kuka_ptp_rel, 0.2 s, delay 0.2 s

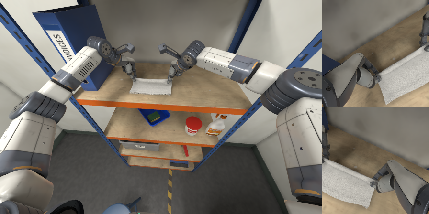R joints 99 20 -96 72 -105 55 -115, 606 4 1344, 3 30 -95, 100 0 3, 0, tips 16 36 125, 17 51 126, 6 45 63, -10 43 56, -22 42 51. L joints 79 40 -58 71 69 -70 25, 611 188 1345, 0 -21 -98, -100 9 -2, 0, tips 16 -30 124, 18 -47 124, 6 -45 63, -10 -43 56, -22 -41 51. Torso joints 876. Camera 119 7 1666, 67 6 -74, 8 -100 0

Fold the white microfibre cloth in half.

R: PTP_REL {A1 -0.19, A2 -0.18, A3 -0.05, A4 -0.40, A5 0.01, A6 -0.20, A7 -0.19}
L: PTP_REL {A1 -0.09, A2 -0.15, A3 -0.03, A4 -0.29, A5 -0.04, A6 0.20, A7 -0.14}
L: GRIP(0.0)
